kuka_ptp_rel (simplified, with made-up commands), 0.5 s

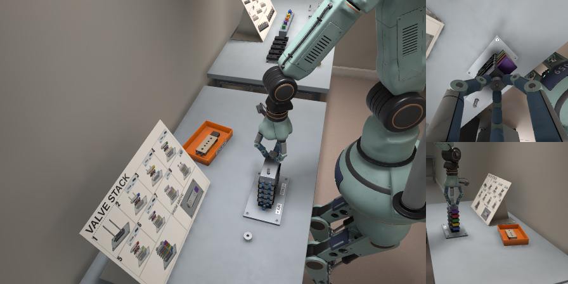R joints -24 3 134 -5 36 -164, 285 130 181, 0 0 -100, -98 -21 0, 24, tips 0 -21 147, 17 10 148, -17 10 147. Torso joints 282. Base. Camera 208 827 887, 27 -68 -68, -95 -31 -6

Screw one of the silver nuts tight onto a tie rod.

PTP_REL {A1 0.16, A2 -0.07, A3 0.09, A4 0.39, A5 -0.13, A6 39.77}
GRIP(6.7)
SET_thumb({thumb_x 0.0, thumb_y 14.6, thumb_z -6.7})
SET_index({index_x -12.7, index_y -6.5, index_z -9.1})
SET_middle({middle_x 13.1, middle_y -9.0, middle_z -8.9})
